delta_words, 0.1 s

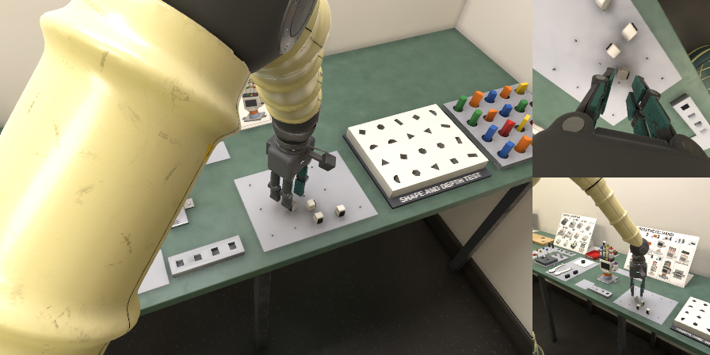R 59 696 517, 0 100 -1, -63 0 -78, 31. Base. Camera 751, 2 78 62, 100 -2 0

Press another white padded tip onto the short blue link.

R down 5 near 1 B500500500
